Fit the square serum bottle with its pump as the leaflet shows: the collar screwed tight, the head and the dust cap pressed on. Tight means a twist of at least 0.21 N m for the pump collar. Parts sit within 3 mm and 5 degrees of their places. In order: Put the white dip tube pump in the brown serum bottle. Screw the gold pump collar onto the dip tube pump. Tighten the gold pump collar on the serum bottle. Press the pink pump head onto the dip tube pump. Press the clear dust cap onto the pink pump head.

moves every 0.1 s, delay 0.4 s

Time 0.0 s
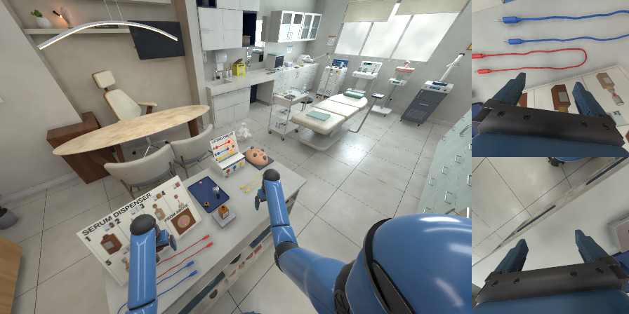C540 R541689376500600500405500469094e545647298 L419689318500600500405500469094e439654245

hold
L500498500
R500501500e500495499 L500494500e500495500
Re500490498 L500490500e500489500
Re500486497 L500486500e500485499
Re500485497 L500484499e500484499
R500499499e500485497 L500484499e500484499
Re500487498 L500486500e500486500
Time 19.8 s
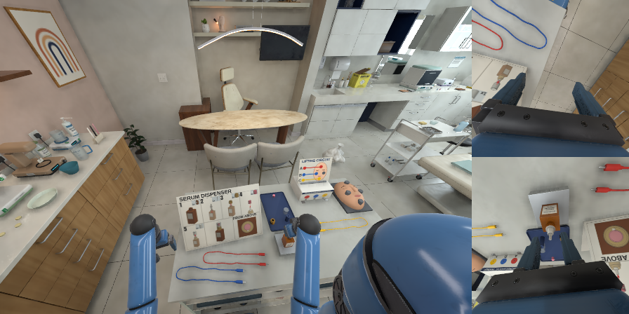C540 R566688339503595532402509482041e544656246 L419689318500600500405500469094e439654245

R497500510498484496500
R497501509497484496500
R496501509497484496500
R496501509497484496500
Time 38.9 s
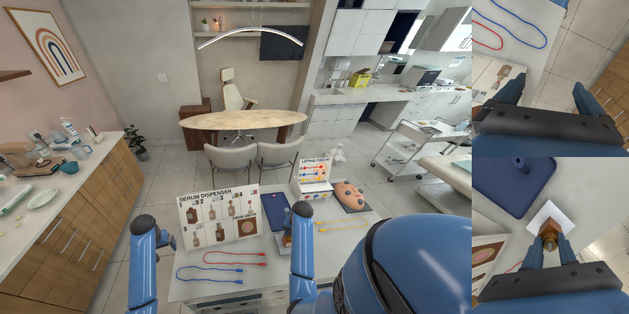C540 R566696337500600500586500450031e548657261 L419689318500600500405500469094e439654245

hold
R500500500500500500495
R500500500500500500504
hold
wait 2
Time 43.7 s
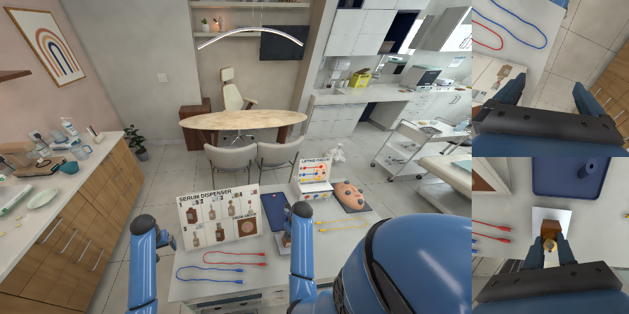C540 R566697337501600501595499532028e548657261 L419689318500600500405500469094e439654245

hold
R500500500500500501514
R500500500500500501512
hold
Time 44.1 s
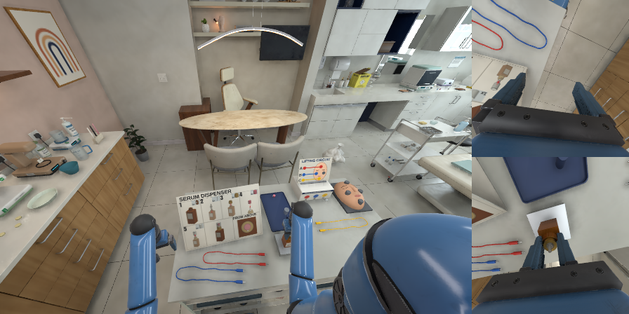C540 R566697337501600501600499503028e548657261 L419689318500600500405500469094e439654245

hold
hold
hold
R500500500500497500500
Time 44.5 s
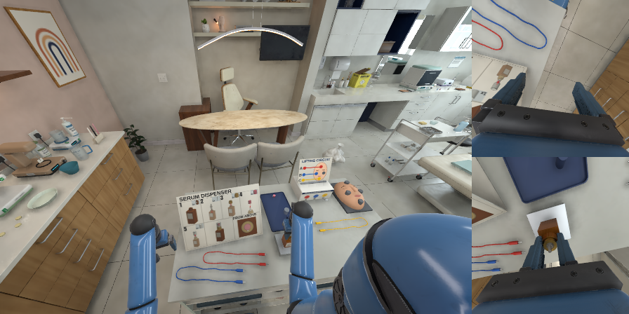C540 R566697337500600501600500503029e548657261 L419689318500600500405500469094e439654245

R500500500500479500500
R500500500500460500500
R500500500500452500500
R500499500500450500500
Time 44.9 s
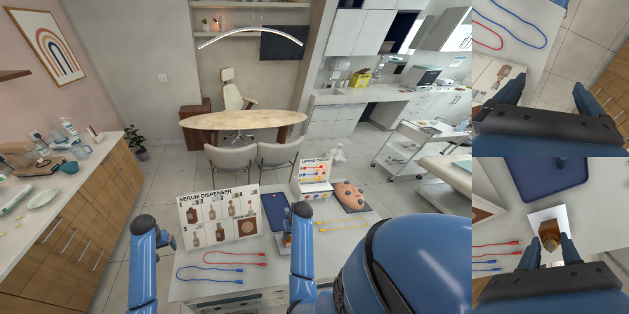C540 R566697337500600501600500504040e548657261 L419689318500600500405500469094e439654245

R501499500500450500500
R501500500500450500500
R500500499500450500500
R500500499500449499500
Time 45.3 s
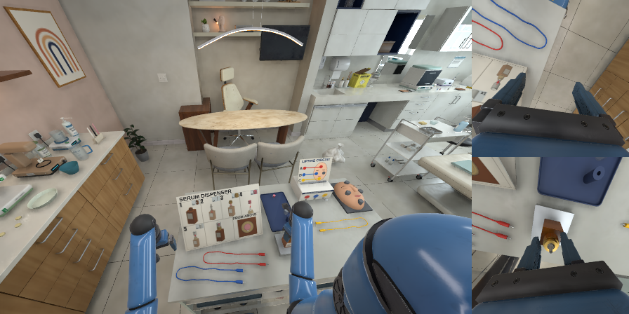C540 R566697337500600500581500558040e548657261 L419689318500600500405500469094e439654245

R500500500500449499500
R500499500499450500500
R500499500499450500500
R500500500500450500500
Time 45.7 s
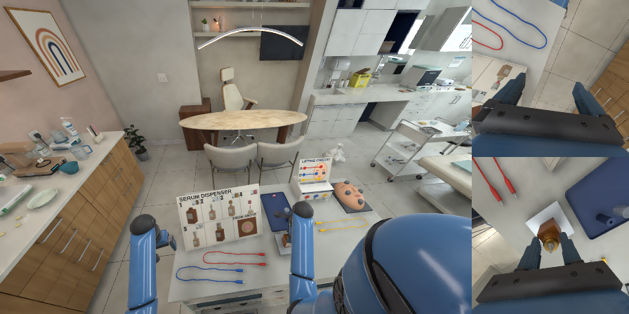C540 R566697337500600500508500600040e548657261 L419689318500600500405500469094e439654245

R500500500500450500500
R500500500500450500500
R500499500500450500500
R500499499500450500500
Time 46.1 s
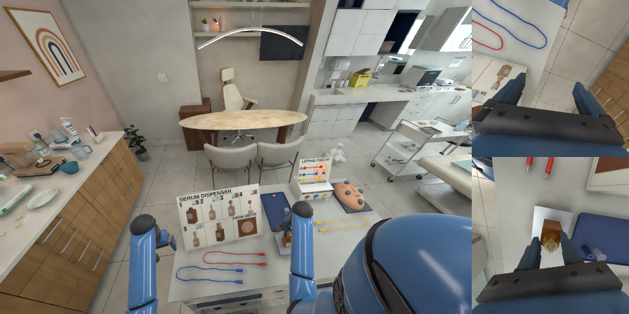C540 R566697337500600500437500578040e548657261 L419689318500600500405500469094e439654245

R500500500500450500500
R500500500500450500500
R500500500500450500500
R500500500500450500500
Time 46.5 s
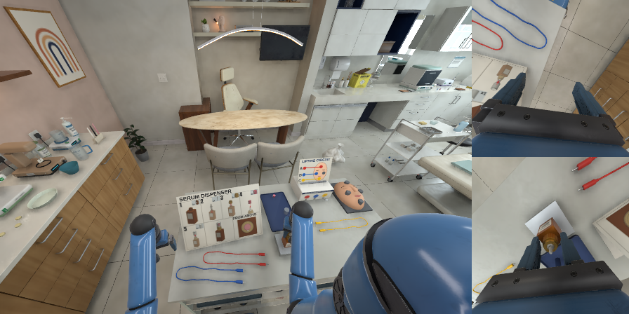C540 R566697337500600500402500522040e548657261 L419689318500600500405500469094e439654245

R500500500500450499500
R500499500500450499500
R499500500500450500500
R499500500500450500500
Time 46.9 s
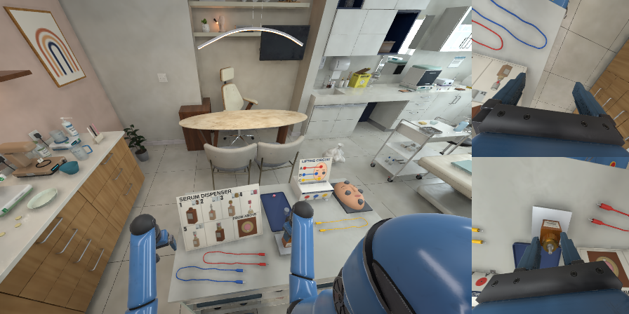C540 R566697337500600500420500441040e548657261 L419689318500600500405500469094e439654245

R500499500500450500500
R500499500500450500500
R500500500500450500500
R500500500500450500500
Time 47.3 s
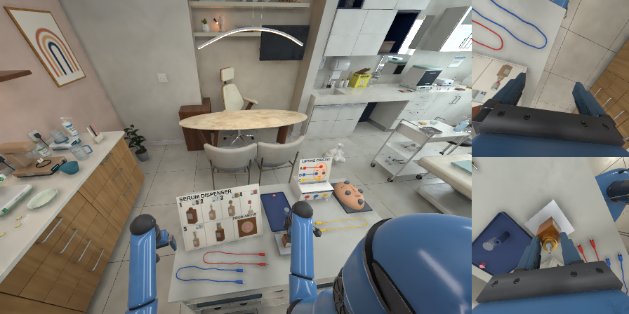C540 R566697337500600500483500401040e548657261 L419689318500600500405500469094e439654245

R500499499500450500500
R500499499500453500500
R500500500500471500500
R500500500500490500500
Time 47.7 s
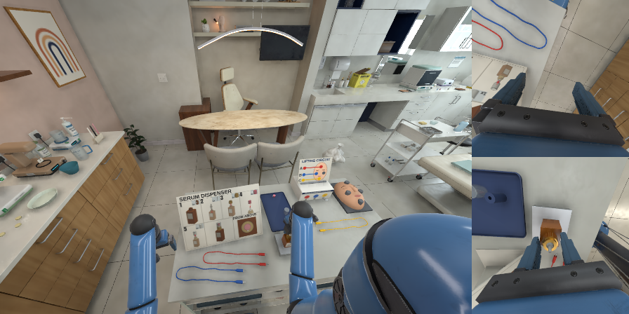C540 R566697337500600500556500417040e548657262 L419689318500600500405500469094e439654245

hold
hold
R500500500500500500495
hold
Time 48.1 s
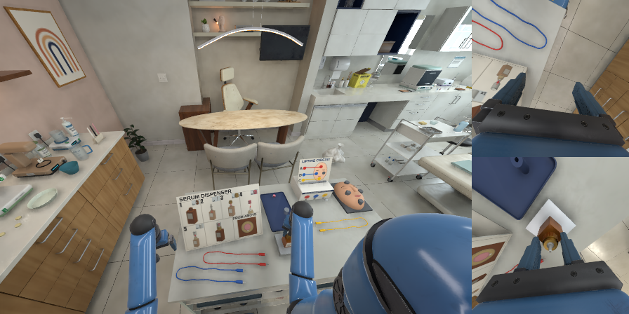C540 R566697337500600500586500450040e548657262 L419689318500600500405500469094e439654245

R500500500500500500495
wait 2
R500499500500501500495
hold
R500500500500500500495
R500500500500500500495
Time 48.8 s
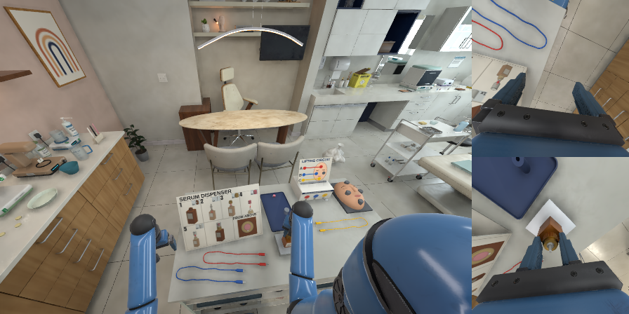C540 R566697337500600500587500450035e548657262 L419689318500600500405500469094e439654245

R500500500500500500495
hold
hold
R500500500500500500495
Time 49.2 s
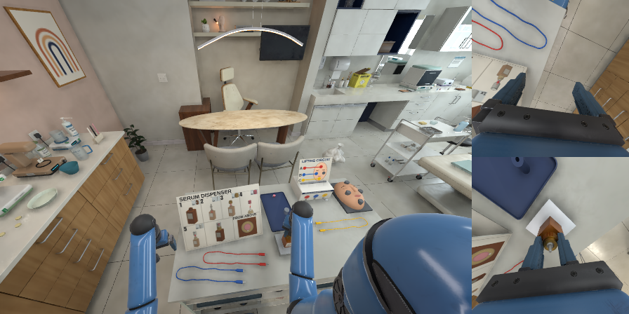C540 R566697337500600500586500449029e548657262 L419689318500600500405500469094e439654245

R500500500500500500504
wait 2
R500500500500519500500
R501500500500539500500
R501500500500545499500
R500500500500545499500
R500500499500546500500
R501500499500546500500
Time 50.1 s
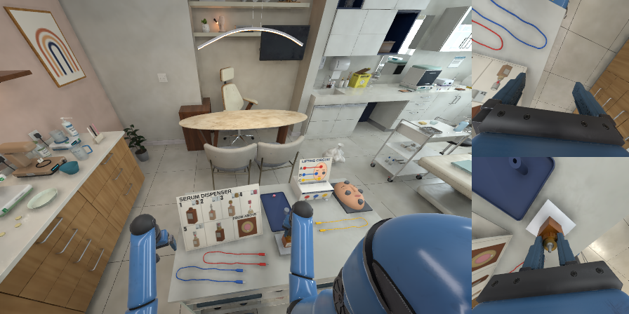C540 R566697337500600500574500433028e549657262 L419689318500600500405500469094e439654245

R501500499500546500500
R500500499500546500500
R500500499500546500500
R500500500499543500500
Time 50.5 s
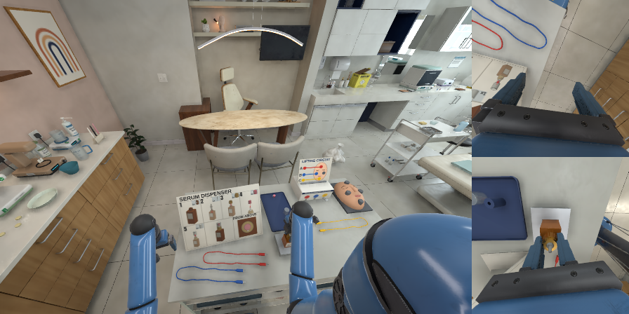C540 R566697337500600501514501401028e548657261 L419689318500600500405500469094e439654245

R500500500499526500500
R500500499500509500500
R500500499
hold
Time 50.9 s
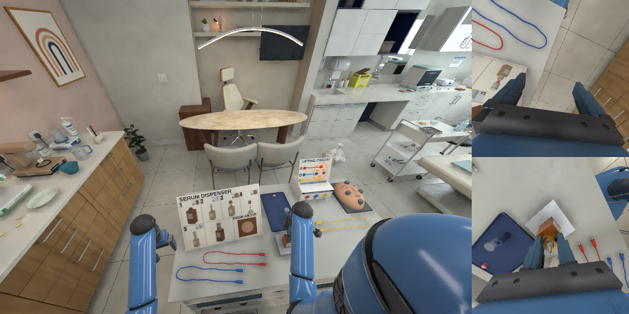C540 R566697337500600501455501411028e548657261 L419689318500600500405500469094e439654245

R500500499499503500500
R500500499499519500500
R500500500500537501500
R500500500500544501500
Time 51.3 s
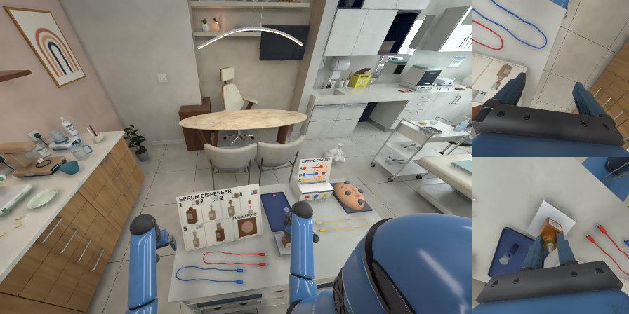C540 R566697337501600501435501424028e548657261 L419689318500600500405500469094e439654245

R500500499500545500500
R500500499500546500500
R500500499500543500500
R500500499500526500500
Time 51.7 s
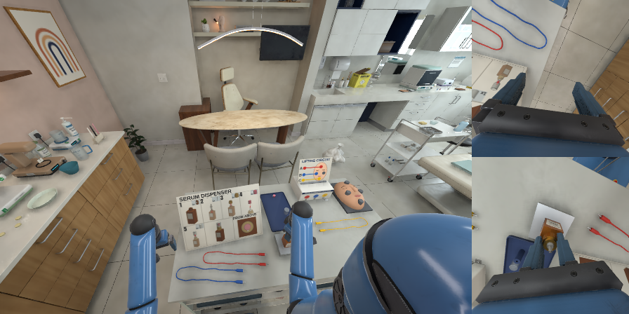C540 R566697337500600500412500453028e548657261 L419689318500600500405500469094e439654245

R500500499500509500500
hold
hold
R500501500500515500500
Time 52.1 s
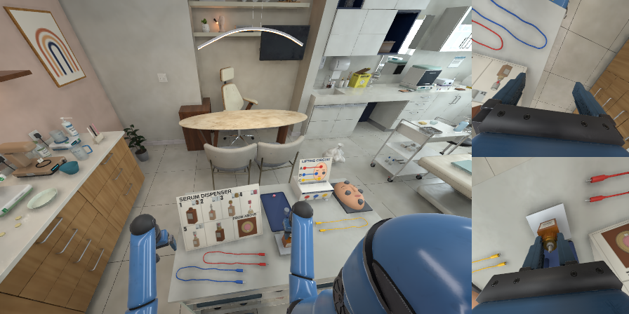C540 R566697337500600500401500515028e548657261 L419689318500600500405500469094e439654245

R500501500500529500500
R500501500500534500500
R500501500500534500500
R500501500500534500500
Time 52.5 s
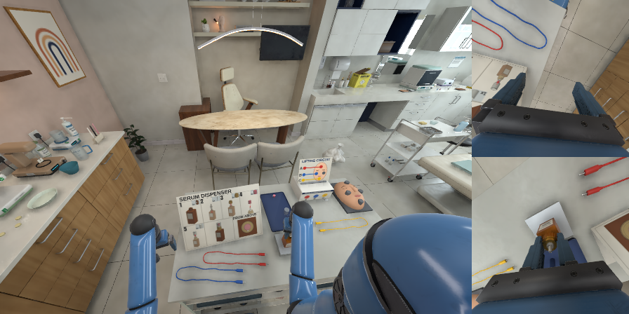C540 R566697337500600500402500521028e548657261 L419689318500600500405500469094e439654245

R500501500500532500500
R500501499500521500500
hold
hold
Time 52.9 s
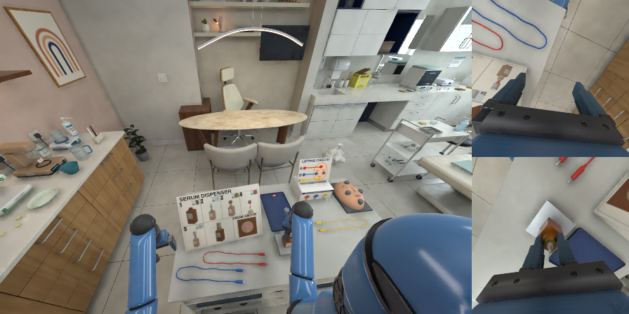C540 R566697337500600500425500566028e548657261 L419689318500600500405500469094e439654245

hold
R499501500499519500500
R499501500499539500500
R499501499500546500500
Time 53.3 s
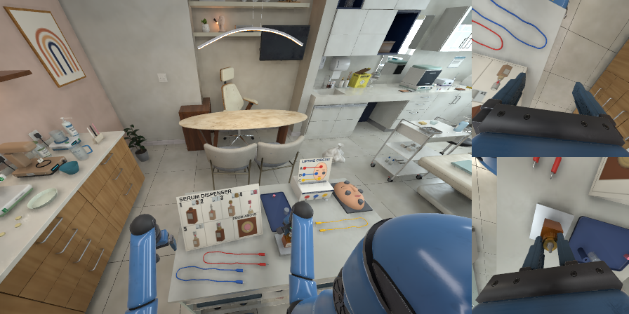C540 R566697337500600501443500582028e548657261 L419689318500600500405500469094e439654245

R500500499500543501500
R500500499500526501500
R499500499500509500500
hold
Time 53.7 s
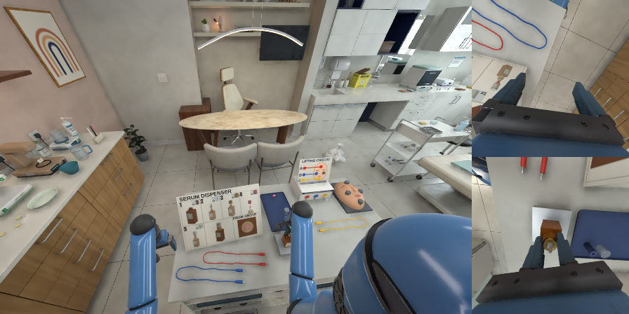C540 R566697337501600500477500597028e548657261 L419689318500600500405500469094e439654245

hold
R500500500500520500500
R500501500500539501500
R500501500500545501500
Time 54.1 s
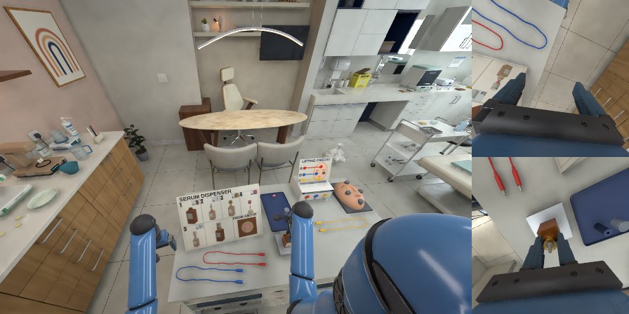C540 R566697337500600500509499600028e548657261 L419689318500600500405500469094e439654245

R500500500500543500500
R500500499499528500504
R500500499
hold
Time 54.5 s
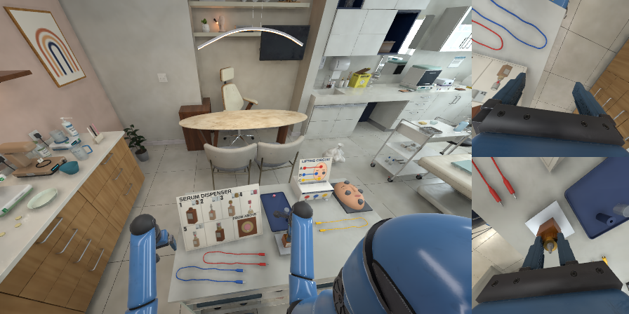C540 R566697337500600501544500590029e548657261 L419689318500600500405500469094e439654245

R500500499500501500504
hold
hold
R500500499500506500500
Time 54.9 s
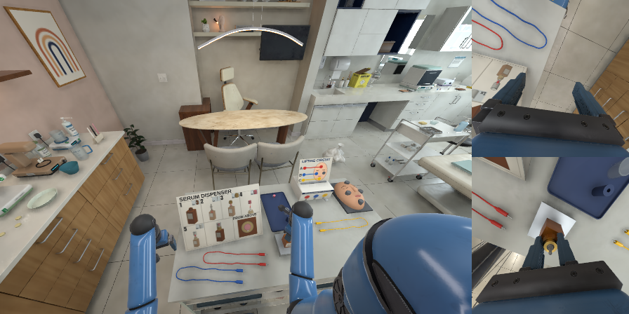C540 R566697337500600500570500571028e548657261 L419689318500600500405500469094e439654244

R500500499500512500500
R500500499500515500500
R500499499500514500500
R500499500500509500504
hold
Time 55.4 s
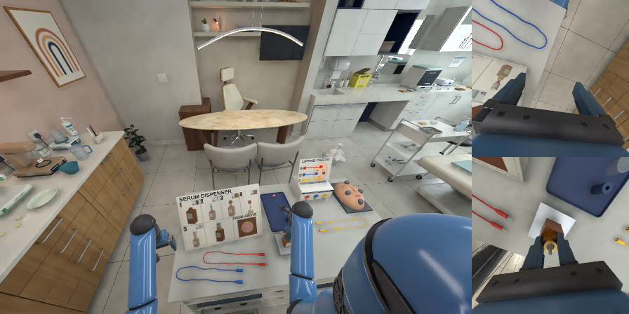C540 R566697337500600500576500565029e548657261 L419689318500600500405500469094e439654244

hold
hold
hold
hold
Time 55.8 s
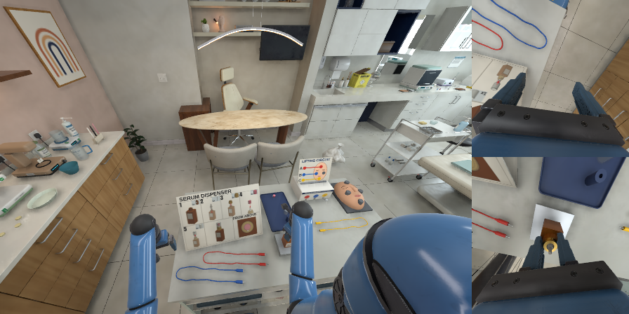C540 R566697337500600500584500554029e548657261 L419689318500600500405500469094e439654245

hold
hold
hold
R499498500500500500514
R499498500500500500512
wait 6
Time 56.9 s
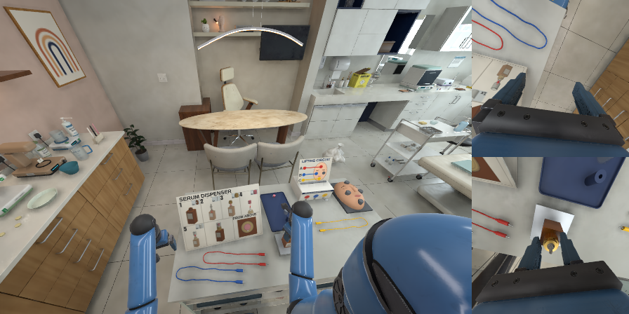C540 R566697338500600500584500554041e548657261 L419689318500600500405500469094e439654245

hold
hold
R501501499
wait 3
R500495500501499500500
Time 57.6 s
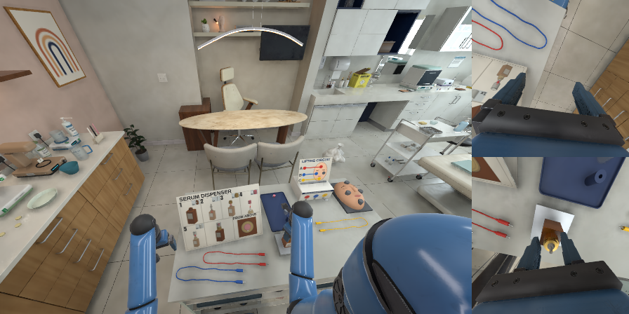C540 R566697338500600500584500554041e548657262 L419689318500600500405500469094e439654245

R500489500502497499500
R500484500504495499500
R500480501505493498500
R501479505506490497500
R501480509506487497500
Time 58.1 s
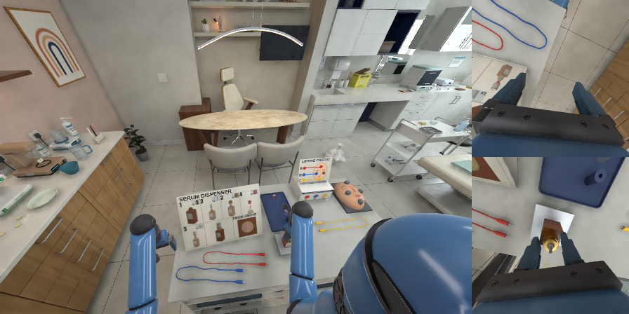C540 R566696337500600501583499555041e548657261 L419689318500600500405500469094e439654245

R502486514505486497500
R503492519502485497497
R503496524500485497500
R503498526500485496500
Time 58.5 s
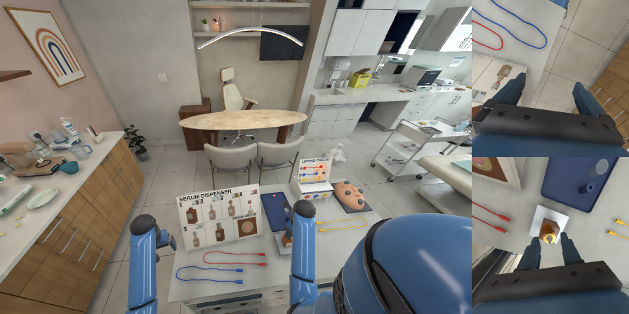C540 R566688339503600508577492563041e548657260 L419689318500600500405500469094e439654245

R503500527500485496496
R503500528500485497500
R503500529500484497500
R504501528500484496500
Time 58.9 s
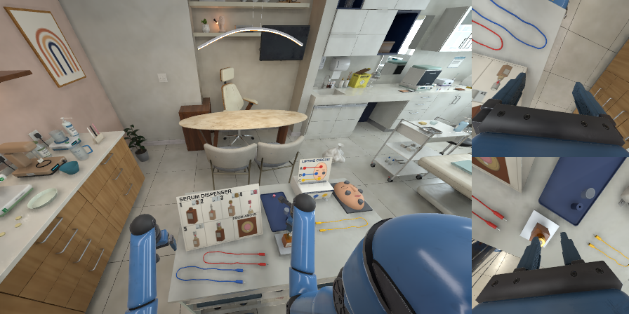C540 R568684348505599513558486580041e550656269 L419689318500600500405500469094e439654245

R504502527500485496500
R503503527499485496496
R501503528499485497500
R499503528499485497500
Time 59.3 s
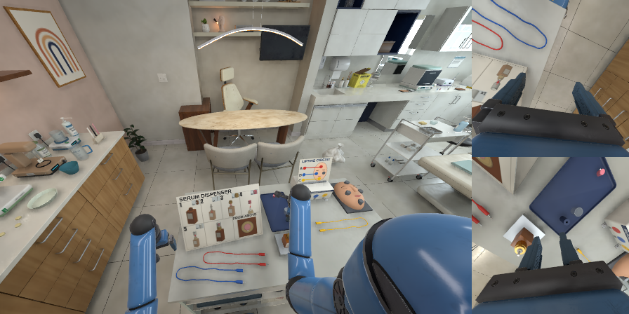C540 R569684360507599514537484592037e551654280 L419689318500600500405500469094e439654245

R497503528498485496500
R496502529498485496500
R496503529498485497500
R496504528498485497497
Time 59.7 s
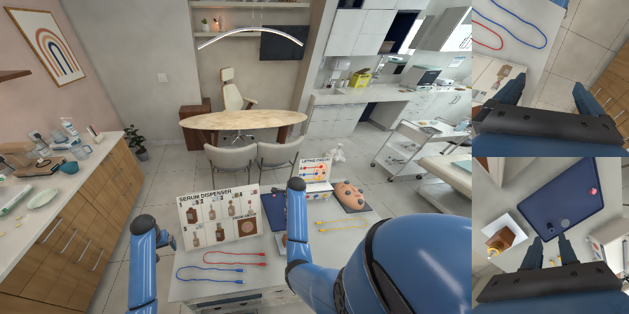C540 R570686371509599514517484597033e552652287 L419689318500600500405500469094e439654245

R496504528498485496500
R496503529498485496500
R495503530498485496500
R495504529498485497497
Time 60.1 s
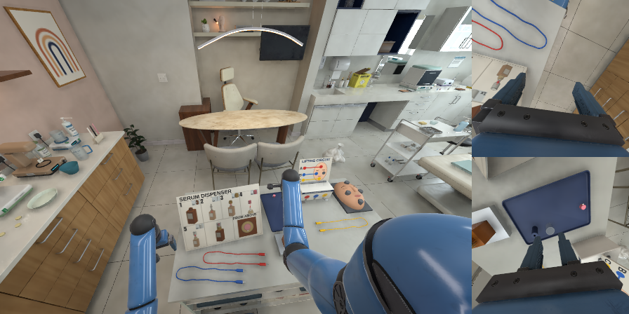C540 R569687384511599513493488599033e553647299 L419689318500600500405500469094e439654245

R496504529498485497500
R496503530498485496500
R496503527498486497500
R497503522499489498500
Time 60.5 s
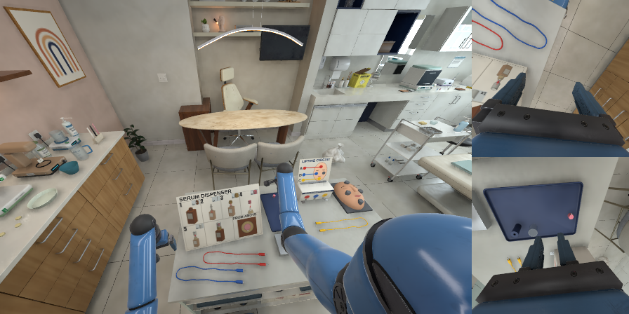C540 R567689397514598512470493595030e552640310 L419689318500600500405500469094e439654245

R498502515499492498500
R499500509500495499500
R500499504
R500500501500499500500
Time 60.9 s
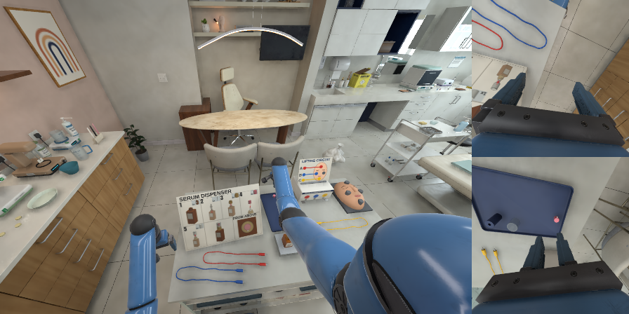C540 R565691409516598512449498586027e551629323 L419689318500600500405500469094e439654245

hold
hold
L500500500
R500504499e500506499 L500504500e500504500
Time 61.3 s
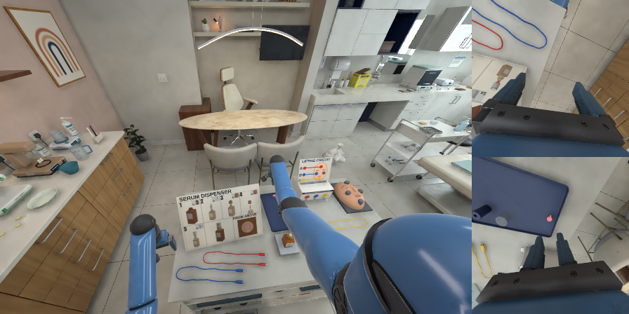C540 R564692414517598512442500582027e551623328 L419689318500600500405500469094e439654244

R500511499e500513499 L500511500e500512500
R500519500e500519500 L500519499e500519500
R500524500e500521501 L500524500e500522499
R500527500e500520501 L500527500e500522499
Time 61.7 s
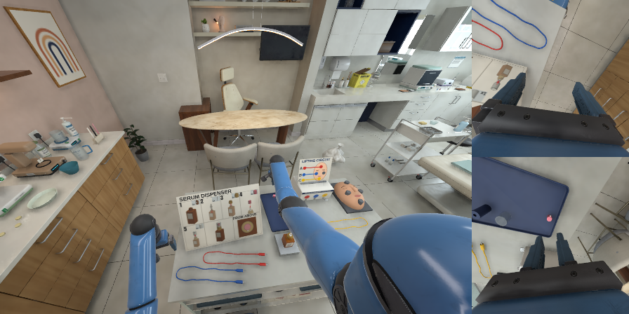C540 R564692414517598512442500581027e551623328 L419690318500600500405500469094e439654245

R500524501e500520501 L500524500e500521499
R500520500e500521500 L500521500e500521500
R500518500e500521499 L500519500e500520500
R500519500e500521500 L500519499e500520500
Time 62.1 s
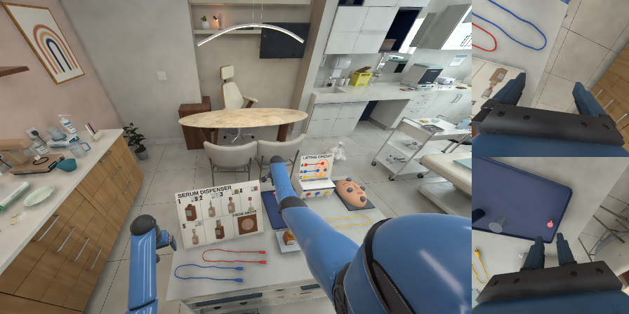C540 R564693414517598512442500581027e551621328 L419691318500600500405500469094e439653244

R500518500e500522499 L500518499e500521500
R500513500e500522498 L500513500e500519502
R500506500
hold
